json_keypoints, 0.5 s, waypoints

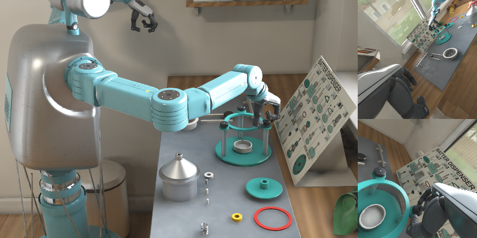R 617 -390 130, 0 -1 -100, 98 20 -1, 18, tips 16 24 106, 17 70 108, 7 44 72. L 450 287 273, 0 0 -100, -77 64 0, 20, tips 17 -23 106, 17 -71 108, 6 -44 74. Base. Camera -157 -1600 865, 33 83 -45, 92 -38 -3
{"right": {"points": [617.7, -389.4, 250.0, 598.7, -393.8, 130.1, 635.7, -386.2, 129.9], "thumb": [16.5, 23.9, 106.1], "index": [17.2, 69.9, 107.8], "middle": [6.7, 43.6, 72.2]}, "left": {"points": [450.2, 287.0, 393.2, 434.5, 299.9, 273.3, 464.9, 274.4, 273.1], "thumb": [17.1, -22.8, 106.3], "index": [16.9, -71.2, 107.5], "middle": [6.4, -43.9, 74.2]}, "base": [0.0, 0.0, 0.000]}

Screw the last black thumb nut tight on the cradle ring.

{"right": {"points": [619.8, -389.3, 249.9, 612.6, -403.0, 129.9, 626.6, -375.7, 129.9], "thumb": [17.5, 29.0, 106.1], "index": [17.2, 64.9, 107.8], "middle": [6.2, 43.7, 73.7]}, "left": {"points": [450.3, 286.8, 393.0, 434.3, 300.1, 273.1, 465.2, 274.1, 272.9], "thumb": [17.0, -22.3, 105.8], "index": [16.5, -71.6, 108.4], "middle": [6.4, -43.9, 74.3]}, "base": [0.1, -0.2, 0.000]}
